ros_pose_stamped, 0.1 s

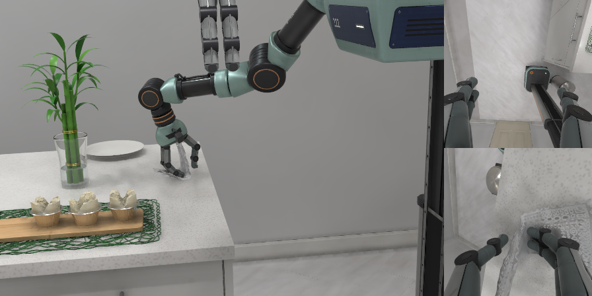R 411 -558 933, -33 -12 -94, 88 32 -35, 30, tips 0 -25 146, 12 22 146, -12 23 146. L 411 362 1343, 0 0 -100, 0 -100 0, 126, tips 0 75 145, 12 -74 147, -12 -74 147. Camera 485 1097 1415, -10 -96 -25, -99 12 -4
right_pose: {position: {x: 0.4114, y: -0.5583, z: 0.9329}, orientation: {x: -0.564, y: -0.807, z: 0.145, w: 0.103}}
right_gripper: {position: 0.0301}
right_thumb: {thumb_x: 0.0000, thumb_y: -0.0246, thumb_z: 0.1456}
right_index: {index_x: 0.0115, index_y: 0.0225, index_z: 0.1459}
right_middle: {middle_x: -0.0115, middle_y: 0.0227, middle_z: 0.1457}
left_pose: {position: {x: 0.4106, y: 0.3620, z: 1.3432}, orientation: {x: 1.000, y: 0.000, z: -0.001, w: 0.000}}
left_gripper: {position: 0.1261}
left_thumb: {thumb_x: 0.0000, thumb_y: 0.0751, thumb_z: 0.1454}
left_index: {index_x: 0.0115, index_y: -0.0741, index_z: 0.1465}
left_middle: {middle_x: -0.0115, middle_y: -0.0741, middle_z: 0.1465}

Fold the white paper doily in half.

right_pose: {position: {x: 0.4114, y: -0.5579, z: 0.9306}, orientation: {x: -0.563, y: -0.807, z: 0.145, w: 0.104}}
right_gripper: {position: 0.0354}
right_thumb: {thumb_x: 0.0000, thumb_y: -0.0248, thumb_z: 0.1453}
right_index: {index_x: 0.0115, index_y: 0.0278, index_z: 0.1469}
right_middle: {middle_x: -0.0115, middle_y: 0.0280, middle_z: 0.1476}
left_pose: {position: {x: 0.4113, y: 0.3613, z: 1.3432}, orientation: {x: 1.000, y: 0.000, z: -0.001, w: 0.000}}
